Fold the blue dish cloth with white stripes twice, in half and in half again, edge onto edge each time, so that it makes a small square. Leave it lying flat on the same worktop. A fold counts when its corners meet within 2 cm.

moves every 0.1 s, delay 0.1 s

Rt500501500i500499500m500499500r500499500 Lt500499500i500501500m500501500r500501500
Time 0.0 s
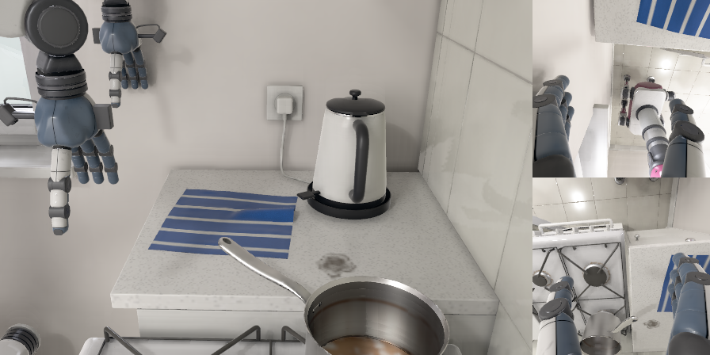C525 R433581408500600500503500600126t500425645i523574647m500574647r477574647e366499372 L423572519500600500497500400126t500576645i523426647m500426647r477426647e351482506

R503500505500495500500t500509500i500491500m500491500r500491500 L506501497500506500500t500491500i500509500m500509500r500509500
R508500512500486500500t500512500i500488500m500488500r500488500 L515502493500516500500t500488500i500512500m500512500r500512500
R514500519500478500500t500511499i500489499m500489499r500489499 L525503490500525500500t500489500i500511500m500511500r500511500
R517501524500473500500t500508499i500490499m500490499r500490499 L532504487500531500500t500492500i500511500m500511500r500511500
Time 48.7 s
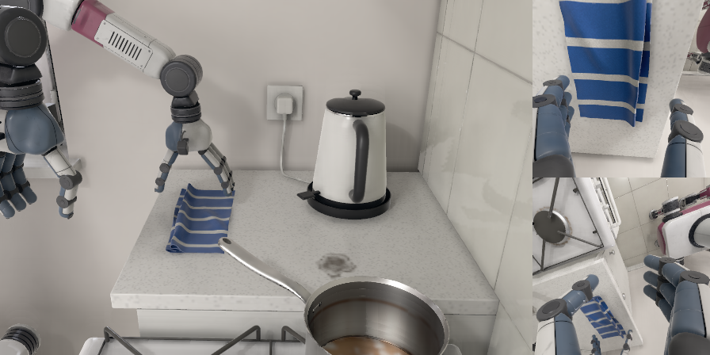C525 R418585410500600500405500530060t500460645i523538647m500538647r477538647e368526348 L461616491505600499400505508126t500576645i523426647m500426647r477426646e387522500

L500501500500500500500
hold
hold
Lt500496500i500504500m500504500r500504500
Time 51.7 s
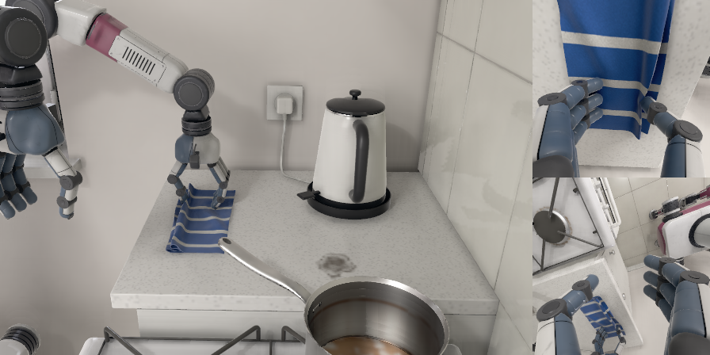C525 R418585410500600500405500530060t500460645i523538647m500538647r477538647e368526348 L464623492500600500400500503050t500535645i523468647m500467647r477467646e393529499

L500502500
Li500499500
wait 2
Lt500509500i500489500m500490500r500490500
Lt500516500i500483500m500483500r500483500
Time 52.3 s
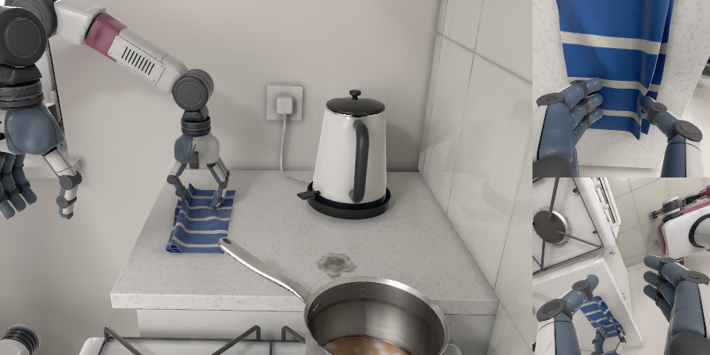C525 R418585410500600500405500530060t500460645i523538647m500538647r477538647e368526348 L464623492500600500400500503050t500535645i523467646m500467647r477467646e393529499

Lt500517500i500482500m500482500r500482500
Lt500515499i500486499m500485499r500486499
Lt500511499i500491499r500491499
Lt500500499i500497500m500497500r500497500
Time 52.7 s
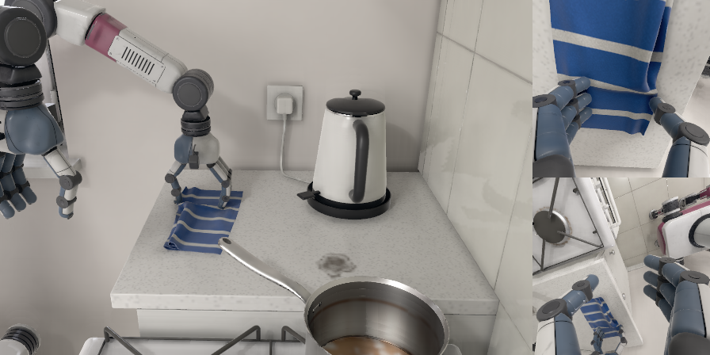C525 R418585410500600500405500530060t500460645i523538647m500538647r477538647e368526348 L464623492500600500400500503078t500548645i523452647m500452647r477452647e393529499

Lt500489501i500506501m500506501r500506501
Lt500479500i500512501m500513501r500513501
L500502500t500472497i500517500m500517500r500517500
Lt500473494i500516499m500516499r500516499
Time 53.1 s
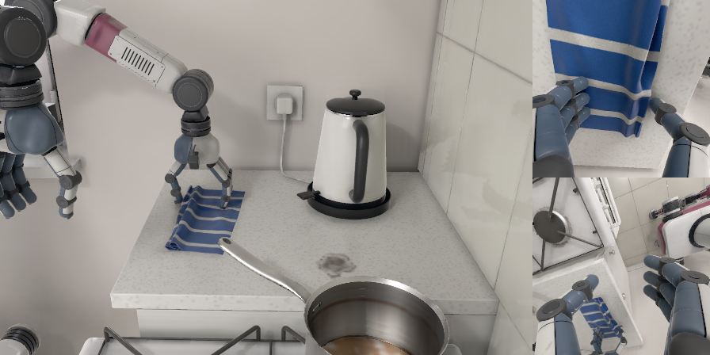C525 R418585410500600500405501530060t500460645i523538647m500538647r477538647e368526348 L464623492500600500400500503080t500547645i523450646m500449646r477449646e393529499

Lt500479494i500517498m500516498r500516498
Lt500488498i500513499m500513499r500513499
Lt500497501i500509500
Lt500502503
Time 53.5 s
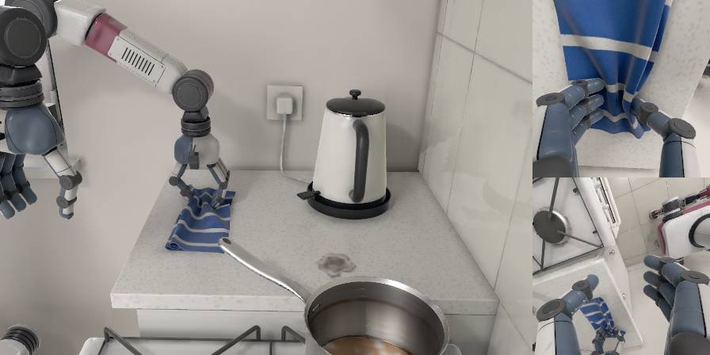C525 R418585410500600500405500530060t500460645i523538647m500538647r477538647e368526348 L464623492500600500400500503029t500518640i523471645m500471645r477471645e393529499

Lm500503501r500503501
Lt500503502
Lt500503502i500501501m500501501
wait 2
L500500500500500500500
L499496501t500502500r500500501
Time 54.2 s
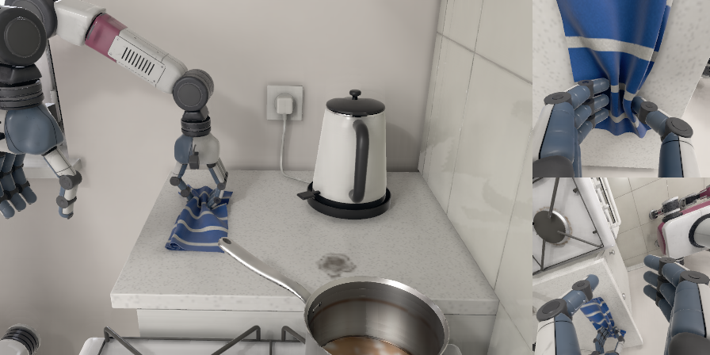C525 R418585410500600500405501530060t500460645i523538647m500538647r477538647e368526348 L464623492500600500400500503028t500522644i523476646m500476646r477476646e393529499

L499493502500500501500t500505501i500498501m500498501r500498501
L499492504t500507500i500496500m500496500r500496500
L499494507t500507500i500496500m500496500r500496500
L500497512499500500500t500505500i500497500m500497500
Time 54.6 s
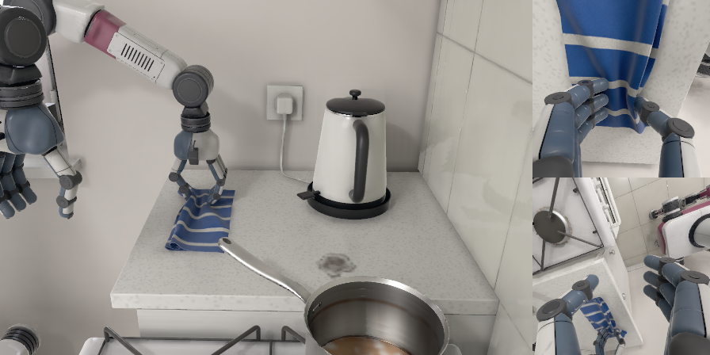C525 R418585410500600500405501530060t500460645i523538647m500538647r477538647e368526348 L463621492500600500400500503032t500525645i523475647m500475647r477475647e392528500

L501499515499500499500
L501501514
L501503509
L502505505
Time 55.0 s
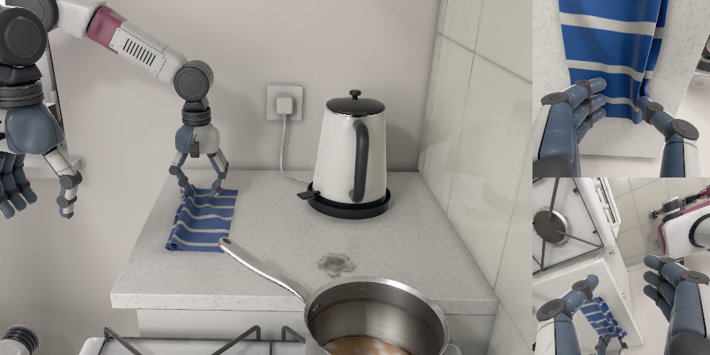C525 R418585410500600500405501530060t500460645i523538647m500538647r477538647e368526348 L463620497501600500400501503041t500530645i523472647m500472646r477472647e392527503

L502507502
hold
hold
hold
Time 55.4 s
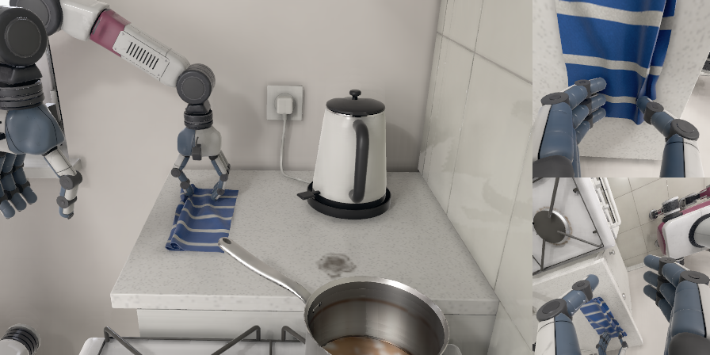C525 R418585410500600500405500530060t500460645i523538647m500538647r477538647e368526348 L464622499500600500400500503041t500530645i523472647m500472647r477472647e393528504

L500502500500500499500
L500504500500500497500
L499505500501501497500
L499504500
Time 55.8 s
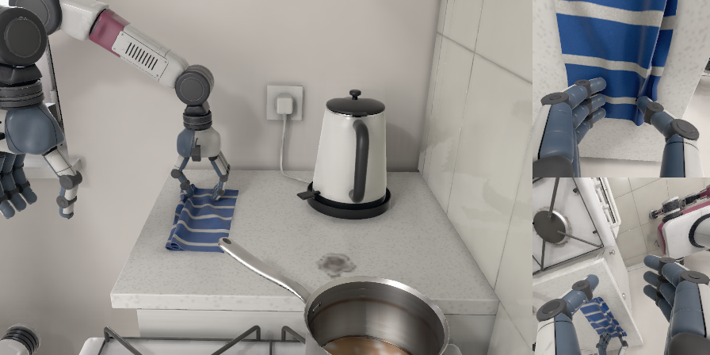C525 R418585410500600500405500530060t500460645i523538647m500538647r477538647e368526348 L464623499502600500400502503041t500530645i523472647m500472647r477472647e393527504

L500505500500500499500
L501504500
hold
L501504500500500500500t500502501
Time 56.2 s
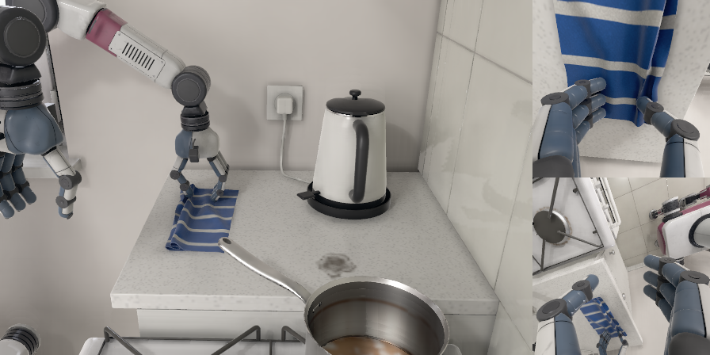C525 R418585410500600500405501530060t500460645i523538647m500538647r477538647e368526348 L464623499504600500400504504041t500530644i523472647m500472647r477472647e392527503

hold
hold
hold
L500503500500500500500t500502501
L500503500500500501500t500502502
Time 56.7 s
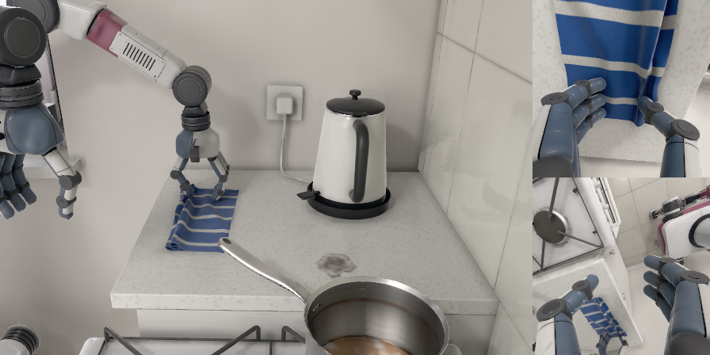C525 R418585410500600500405500530060t500460645i523538647m500538647r477538647e368526348 L464623499503600500400503504041t500530644i523472647m500472647r477472647e392527503

L500504500499500502500
hold
L500503500500500500500
hold
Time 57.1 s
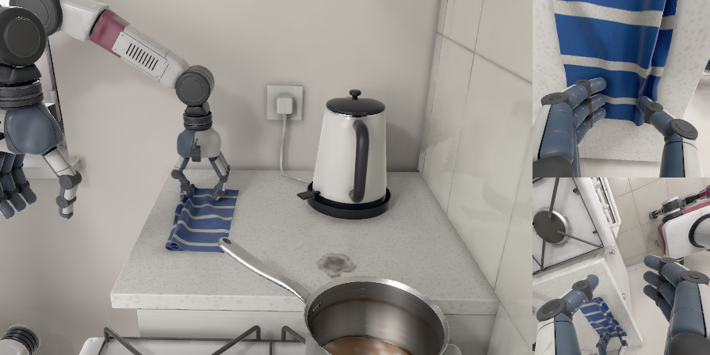C525 R418585410501600500405501530060t500460645i523538647m500538647r477538647e368526348 L464623499501600500400501504041t500530645i523472647m500471647r477472647e393528504

hold
hold
L500503500500500500500t500503500
L501502500500500504500
L501501500500500507500
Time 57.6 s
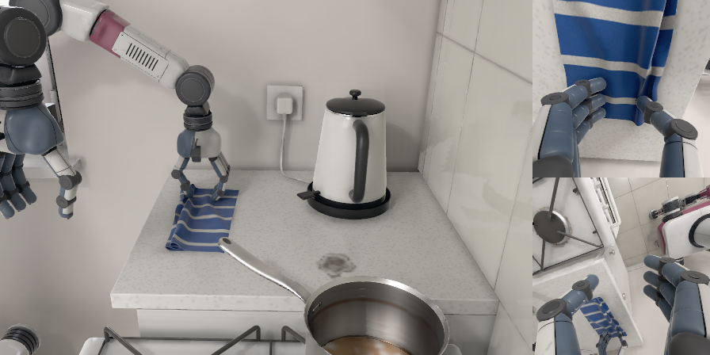C525 R418585410500600500405501530060t500460645i523538647m500538647r477538647e368526348 L464623499500600500400500504041t500530645i523472647m500471647r477472647e393528504

L501501500500500506500
L500502500t500499499r500499500
Li500499500m500499500
hold
